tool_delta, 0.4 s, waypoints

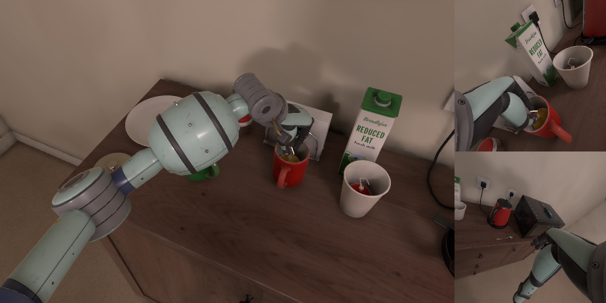R 197 301 -106, 0 100 0, 95 0 33, 96, tips 15 -12 123, 21 106 124, 4 106 125, -13 107 122. L 130 599 509, -1 100 0, -81 -1 -58, 1, tips 15 -35 124, 16 -58 126, 6 -44 73, -10 -40 65. Camera 1561, -2 77 64, 100 2 0

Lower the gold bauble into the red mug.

R501500499 L500499497501500500522t500515501i499486499m500500500r500500500
